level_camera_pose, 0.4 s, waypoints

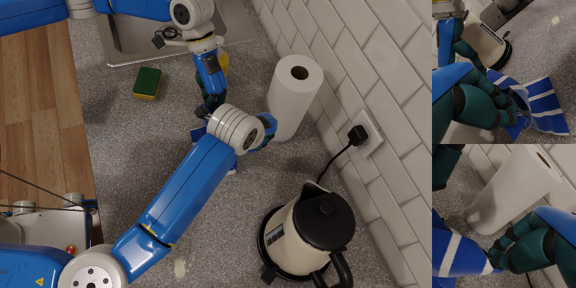R 136 696 376, 0 100 0, 77 0 64, 0, tips 15 42 125, 26 49 125, 3 49 125. L 30 686 480, 0 100 -1, -56 1 83, 0, tips 15 -40 125, 22 -51 126, 6 -49 126. Base. Camera 829, 6 88 47, 100 -7 0
R534674344500600500577500564000t500500500i500500500m500500500 L508672370500600499444501583000t500500500i500500500m500500500 B500500500

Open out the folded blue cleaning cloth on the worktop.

R541645336500600500588500547000t503525489i493485493m502492496 L523640381500600500421500562000t503472487i498518492m499509495
